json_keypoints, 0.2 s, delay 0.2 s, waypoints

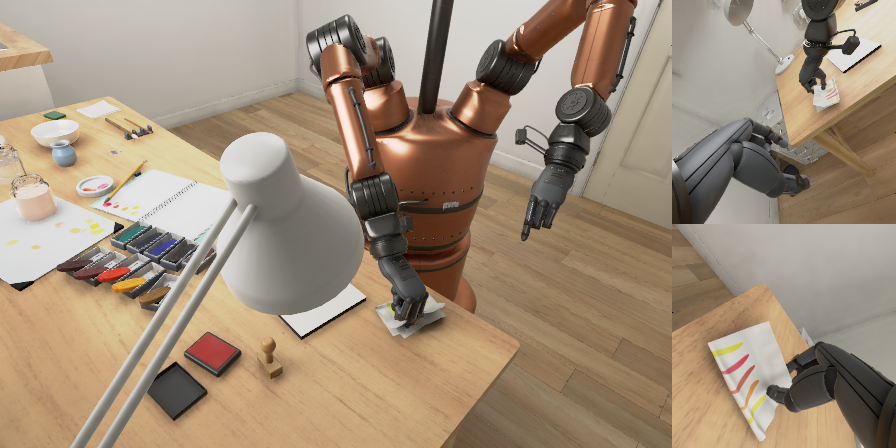R 660 -148 14, 13 -9 -99, 82 58 5, 3, tips 13 29 104, 14 51 105, 5 37 58, -8 35 51. L 551 76 133, 4 -8 -100, -86 50 -8, 29, tips 12 -10 105, 13 -68 105, 5 -37 63, -8 -34 55. Camera 1192 -293 594, -81 3 -58, 2 100 3
{"right": {"points": [644.3, -138.1, 132.8, 650.3, -154.9, 13.6, 668.7, -141.9, 14.9], "thumb": [13.0, 28.8, 103.7], "index": [13.5, 51.0, 104.8], "middle": [5.2, 36.8, 57.8], "ring": [-8.4, 34.5, 51.4]}, "left": {"points": [546.1, 86.3, 252.8, 529.5, 88.5, 131.5, 571.9, 63.8, 135.2], "thumb": [12.2, -10.5, 104.7], "index": [12.5, -67.9, 105.4], "middle": [5.5, -36.5, 62.5], "ring": [-8.1, -34.0, 55.1]}}

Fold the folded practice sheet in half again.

{"right": {"points": [651.0, -133.8, 131.7, 650.0, -154.3, 12.9, 669.4, -140.6, 12.7], "thumb": [13.1, 28.5, 103.8], "index": [13.5, 51.1, 104.8], "middle": [5.2, 36.8, 59.9], "ring": [-8.4, 33.6, 53.9]}, "left": {"points": [546.1, 86.6, 252.7, 529.4, 88.7, 131.4, 571.7, 63.6, 135.2], "thumb": [12.3, -10.3, 104.7], "index": [12.0, -68.1, 105.3], "middle": [5.5, -36.6, 61.9], "ring": [-8.1, -34.0, 54.6]}}
